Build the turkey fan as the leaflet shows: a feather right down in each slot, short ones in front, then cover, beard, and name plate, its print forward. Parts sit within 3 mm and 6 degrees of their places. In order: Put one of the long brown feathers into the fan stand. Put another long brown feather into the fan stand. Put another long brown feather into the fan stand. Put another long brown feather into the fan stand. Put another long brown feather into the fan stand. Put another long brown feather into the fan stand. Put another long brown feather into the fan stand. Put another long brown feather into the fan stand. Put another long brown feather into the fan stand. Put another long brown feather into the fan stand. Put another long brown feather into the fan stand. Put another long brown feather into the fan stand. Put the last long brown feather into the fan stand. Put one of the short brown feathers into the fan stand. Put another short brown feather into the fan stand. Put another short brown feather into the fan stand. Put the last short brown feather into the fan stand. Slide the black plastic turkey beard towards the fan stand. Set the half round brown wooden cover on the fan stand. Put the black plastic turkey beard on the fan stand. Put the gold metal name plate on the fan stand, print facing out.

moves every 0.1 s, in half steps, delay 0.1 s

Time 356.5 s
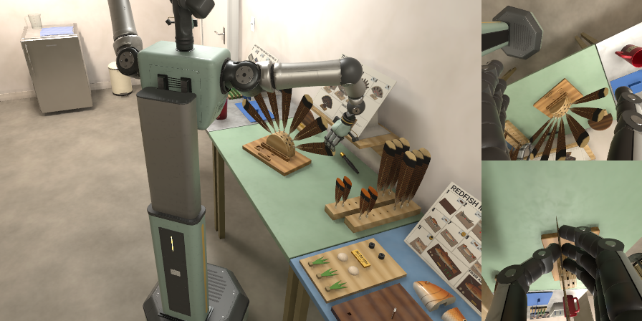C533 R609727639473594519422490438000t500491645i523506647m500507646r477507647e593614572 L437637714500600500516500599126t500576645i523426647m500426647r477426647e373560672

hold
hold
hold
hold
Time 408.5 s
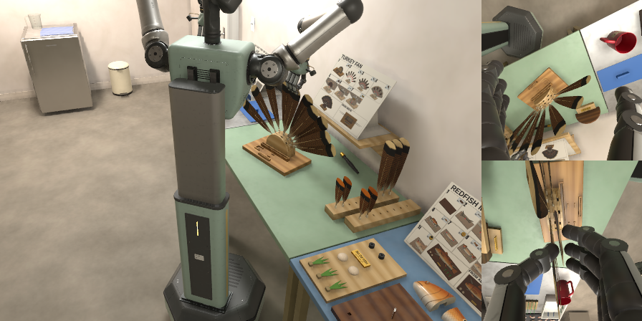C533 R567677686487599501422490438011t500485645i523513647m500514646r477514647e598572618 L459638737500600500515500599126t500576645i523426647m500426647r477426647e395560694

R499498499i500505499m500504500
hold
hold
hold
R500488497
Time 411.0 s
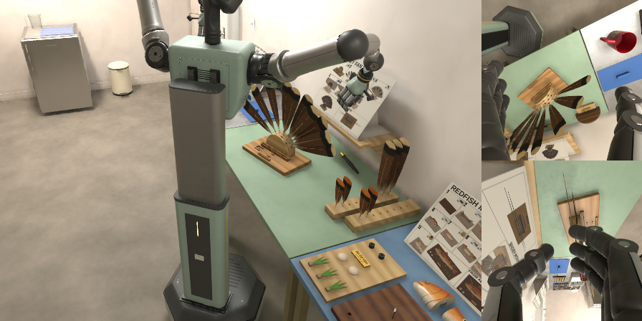C533 R622674633478592533412496452017t500482645i523517646m500517646r477517647e587586553 L459638737500600499515500599126t500576645i523426647m500426647r477426647e396560694

R567514428509508503500
R567516428510508504500t500501500i500499500r500499500
R567516428511508503500
R567516428511508503500i500501500
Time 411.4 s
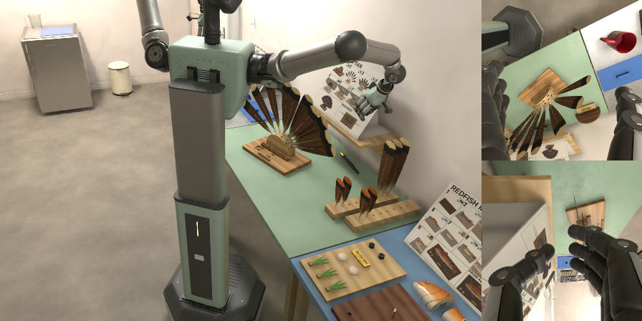C533 R637678617477588541410496457016t500482645i523516646m500516646r477516647e587587552 L459638737500600500515500599126t500576645i523426647m500426647r477426647e396560694

R565516427510506504500i500499500m500499500
R563520430509506503500
R556528437507506501500
R543534447
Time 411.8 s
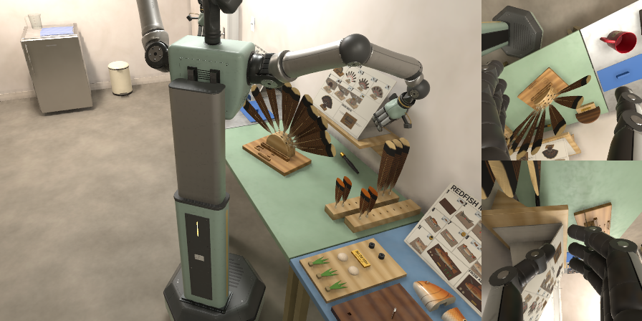C533 R652682602477584548408497461015t500483645i523515646m500515646r477516647e593592556 L459638737500600500515500599126t500576645i523426647m500426647r477426647e396560694

R529534459
R519530469500502500500
R512522479
R505514486
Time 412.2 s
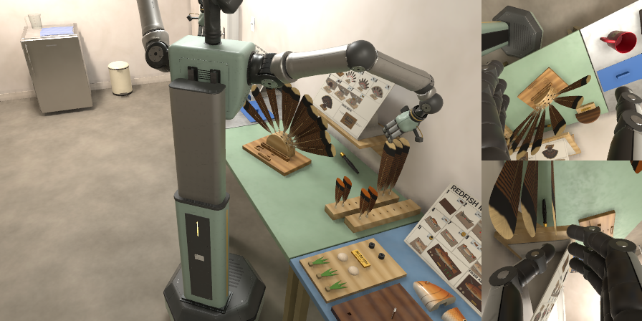C533 R658690594477584550408497462014t500483645i523515646m500515646r477516647e598597559 L459638737500600500515500599126t500576645i523426647m500426647r477426647e395560694

hold
hold
hold
hold
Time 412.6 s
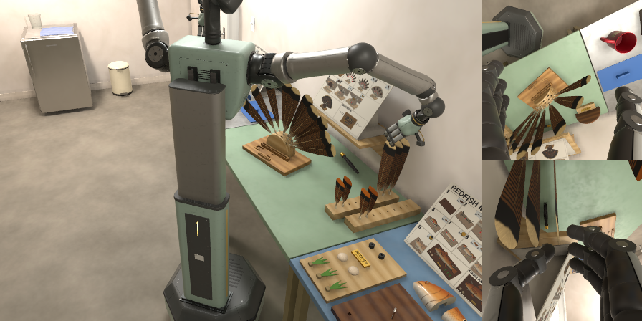C533 R659691593477584550408497462014t500483645i523515646m500515646r477516647e598597559 L459638737500600500515500599126t500576645i523426647m500426647r477426647e395560694

R499504499
R499510499500500497500
R496516499
R496520499
R496524499
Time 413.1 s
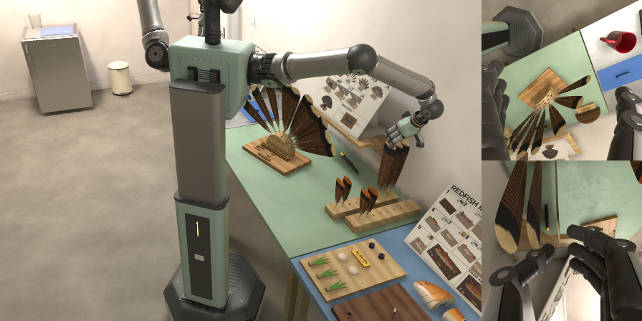C533 R659693593478584550407498462014t500483645i523515646m500515646r477516647e598599558 L459638737500600500515500599126t500576645i523426647m500426647r477426647e396560694

R497524500
R497518500
R499512499
hold
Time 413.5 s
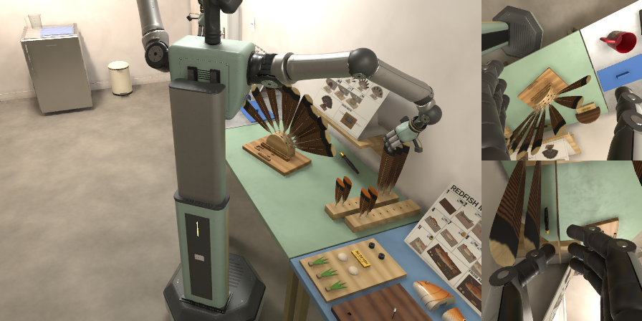C533 R659699593478584550407498462014t500483645i523515646m500515646r477516647e599602558 L459638737500600500515500599126t500576645i523426647m500426647r477426647e396560694

R496500499
Rt500502500i500499500m500499500r500498500
Rt500505500i500496500m500496500r500495500
Rt500505500
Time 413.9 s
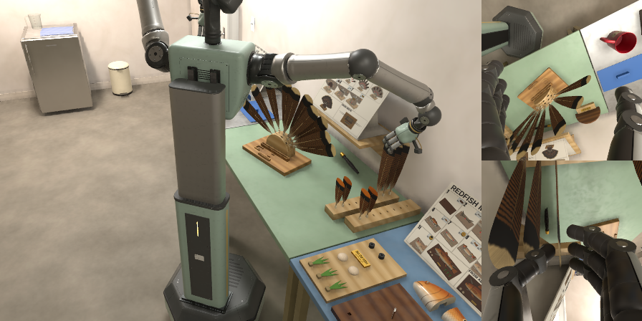C533 R659700593478584550407498462014t500483645i523515646m500515646r477515647e600602558 L459638737500600500515500599126t500576645i523426647m500426647r477426647e395560694

Rt500505500i500496500m500495500r500495500
Rt500505500i500496500m500495500r500495500
Rt500505500i500496500m500495500r500495500
Rt500505500i500496500m500495500r500495500
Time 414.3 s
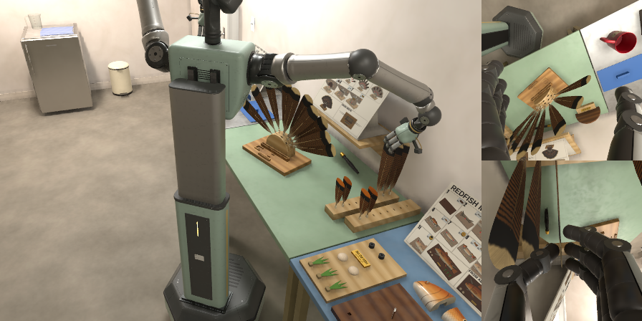C533 R659700593478584550407498462003t500489645i523510646m500510647r477510647e600602558 L459638737500600500515500599126t500576645i523426647m500426647r477426647e396560694

Rt500502500i500496500m500495500r500496500
Rt500502499i500499500m500499500r500499500
Rt500505497i500499499m500498498r500498498
Rt500509496i500498499m500497498r500497498
